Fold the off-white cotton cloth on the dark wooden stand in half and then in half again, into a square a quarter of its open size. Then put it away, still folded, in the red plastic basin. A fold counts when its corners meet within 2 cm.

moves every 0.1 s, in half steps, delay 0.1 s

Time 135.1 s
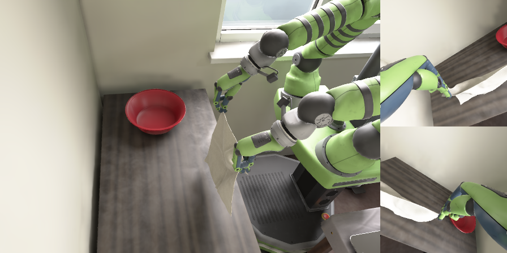C547 R539651412500600501402500482000t516542645i515552645m506534569e648573459 L547651353500600500598500518000t517470646i515456645m507463570e663565359

hold
hold
hold
hold
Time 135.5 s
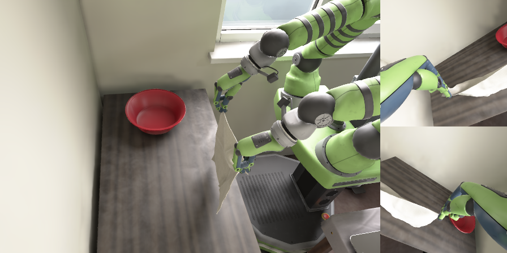C547 R539651412500600501402500482000t516542645i515552645m506534569e648573459 L547651353500600500598500518000t517470646i515456645m507463570e663565359

hold
hold
hold
hold
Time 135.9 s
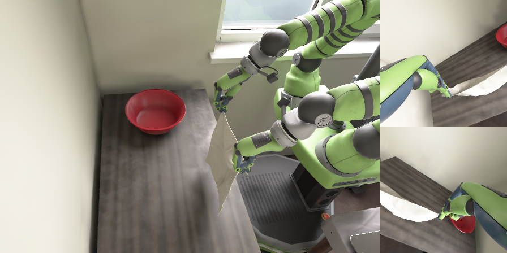C547 R539651412500600501402500482000t516542645i515552645m506534569e648573459 L547651353500600500598500518000t517470646i515456645m507463570e663565359

hold
hold
hold
hold
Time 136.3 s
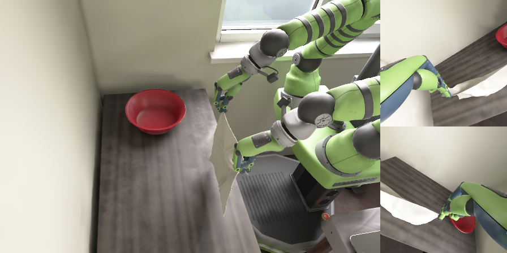C547 R539651412500600501402500482000t516542645i515552645m506534569e648573459 L547651353500600500598500518000t517470646i515456645m507463570e663565359

hold
hold
hold
hold
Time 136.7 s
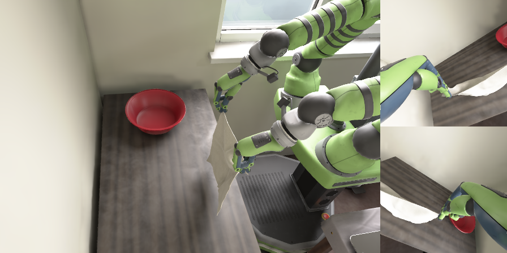C547 R539651412500600501402500482000t516542645i515552645m506534569e648573459 L547651353500600500598500518000t517470646i515456645m507463570e663565359

hold
hold
hold
hold
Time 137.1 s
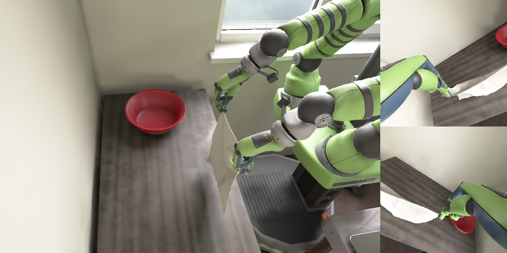C547 R539651412500600501402500482000t516542645i515552645m506534569e648573459 L547651353500600500598500518000t517470646i515456645m507463570e663565359

hold
hold
hold
hold
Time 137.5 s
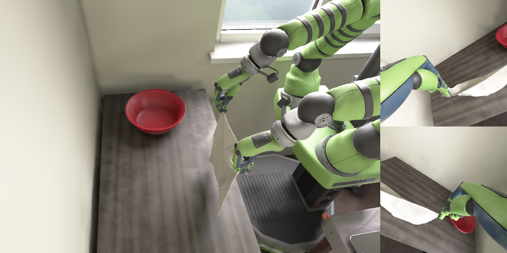C547 R539651412500600501402500482000t516542645i515552645m506534569e648573459 L547651353500600500598500518000t517470646i515456645m507463570e663565359

hold
hold
hold
hold
hold
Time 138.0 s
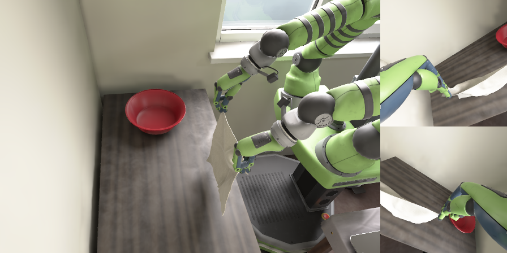C547 R539651412500600501402500482000t516542645i515552645m506534569e648573459 L547651353500600500598500518000t517470646i515456645m507463570e663565359

hold
hold
hold
R500522504 L501522502
R497548503 L497546499
